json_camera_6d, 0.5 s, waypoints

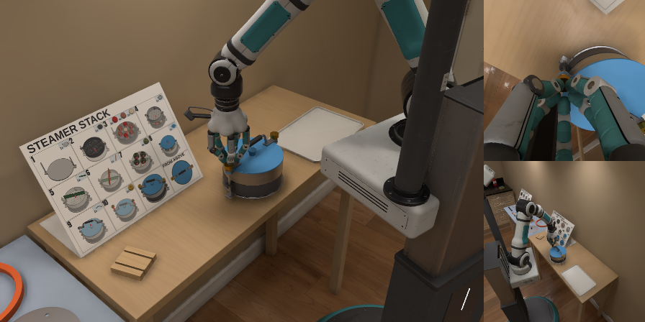R -34 -12 1292, 1 82 58, 88 -28 38, 12, tips 0 -14 147, 14 -4 147, 8 11 147, -9 12 147, -12 -4 146. Base. Camera 1763, -2 -81 -58
{"arm": {"position": [-0.034, -0.012, 1.292], "rotation": [-0.472, -0.505, 0.723, 0.882, -0.281, 0.379], "gripper": 0.012, "thumb": [0.000, -0.014, 0.147], "index": [0.014, -0.004, 0.147], "middle": [0.008, 0.011, 0.147], "ring": [-0.009, 0.012, 0.147], "little": [-0.012, -0.004, 0.146]}, "base": [0.000, 0.000, 0.000]}

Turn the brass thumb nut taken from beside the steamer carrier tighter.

{"arm": {"position": [-0.034, -0.012, 1.292], "rotation": [-0.756, -0.367, 0.542, 0.654, -0.445, 0.611], "gripper": 0.012, "thumb": [0.000, -0.014, 0.146], "index": [0.014, -0.004, 0.147], "middle": [0.009, 0.012, 0.147], "ring": [-0.009, 0.011, 0.147], "little": [-0.013, -0.004, 0.147]}, "base": [0.000, 0.000, 0.000]}
